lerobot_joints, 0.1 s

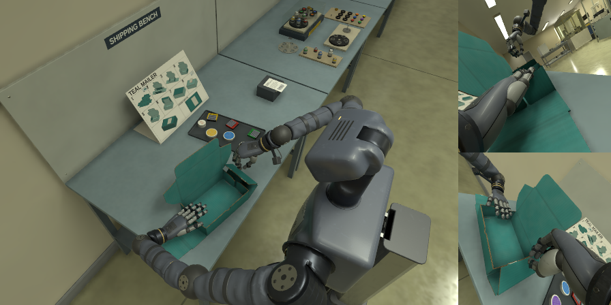R joints 14 74 -34 140 37 -51 40, 407 -215 167, 15 7 -99, 88 45 17, 3, tips 16 38 122, 21 55 124, 4 57 124, -13 60 122, -28 62 110. L joints 49 11 -56 27 120 -93 -111, 492 50 4, -32 -51 -80, 25 77 -59, 30, tips 55 -104 74, 27 -143 97, 5 -154 102, -18 -145 98, -40 -125 83. Torso joints 796. Base. Camera 107 454 1152, 30 -56 -77, -88 -47 -1
{"right_j1.pos": 13.6, "right_j2.pos": 73.9, "right_j3.pos": -34.0, "right_j4.pos": 140.4, "right_j5.pos": 36.6, "right_j6.pos": -51.0, "right_j7.pos": 40.2, "right_grip.pos": 3, "right_thumb_x.pos": 15.8, "right_thumb_y.pos": 38.4, "right_thumb_z.pos": 122.3, "right_index_x.pos": 20.5, "right_index_y.pos": 54.9, "right_index_z.pos": 124.1, "right_middle_x.pos": 4.1, "right_middle_y.pos": 57.3, "right_middle_z.pos": 124.4, "right_ring_x.pos": -12.6, "right_ring_y.pos": 60.3, "right_ring_z.pos": 121.9, "right_little_x.pos": -28.0, "right_little_y.pos": 62.2, "right_little_z.pos": 109.5, "left_j1.pos": 49.1, "left_j2.pos": 10.9, "left_j3.pos": -56.4, "left_j4.pos": 27.3, "left_j5.pos": 120.5, "left_j6.pos": -93.4, "left_j7.pos": -110.6, "left_grip.pos": 31, "left_thumb_x.pos": 55.5, "left_thumb_y.pos": -103.9, "left_thumb_z.pos": 74.2, "left_index_x.pos": 26.7, "left_index_y.pos": -143.5, "left_index_z.pos": 96.5, "left_middle_x.pos": 4.7, "left_middle_y.pos": -153.7, "left_middle_z.pos": 101.7, "left_ring_x.pos": -17.5, "left_ring_y.pos": -144.8, "left_ring_z.pos": 97.5, "left_little_x.pos": -40.4, "left_little_y.pos": -124.6, "left_little_z.pos": 83.2, "t1.pos": 795.6, "forward.pos": 0.0, "left.pos": 0.0, "turn_left.pos": 0.0}

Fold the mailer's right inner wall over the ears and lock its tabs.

{"right_j1.pos": 4.7, "right_j2.pos": 89.6, "right_j3.pos": -32.8, "right_j4.pos": 139.4, "right_j5.pos": 34.2, "right_j6.pos": -26.8, "right_j7.pos": 40.0, "right_grip.pos": 0, "right_thumb_x.pos": 15.6, "right_thumb_y.pos": 41.2, "right_thumb_z.pos": 121.7, "right_index_x.pos": 20.6, "right_index_y.pos": 55.3, "right_index_z.pos": 123.8, "right_middle_x.pos": 4.1, "right_middle_y.pos": 57.3, "right_middle_z.pos": 124.3, "right_ring_x.pos": -12.6, "right_ring_y.pos": 60.2, "right_ring_z.pos": 121.9, "right_little_x.pos": -27.9, "right_little_y.pos": 62.1, "right_little_z.pos": 109.5, "left_j1.pos": 49.8, "left_j2.pos": 9.4, "left_j3.pos": -56.8, "left_j4.pos": 23.6, "left_j5.pos": 120.0, "left_j6.pos": -93.9, "left_j7.pos": -111.0, "left_grip.pos": 32, "left_thumb_x.pos": 55.6, "left_thumb_y.pos": -102.1, "left_thumb_z.pos": 76.6, "left_index_x.pos": 26.8, "left_index_y.pos": -143.9, "left_index_z.pos": 96.3, "left_middle_x.pos": 4.8, "left_middle_y.pos": -153.8, "left_middle_z.pos": 101.5, "left_ring_x.pos": -17.2, "left_ring_y.pos": -144.8, "left_ring_z.pos": 97.8, "left_little_x.pos": -43.0, "left_little_y.pos": -121.8, "left_little_z.pos": 86.3, "t1.pos": 795.1, "forward.pos": 0.0, "left.pos": 0.0, "turn_left.pos": 0.0}
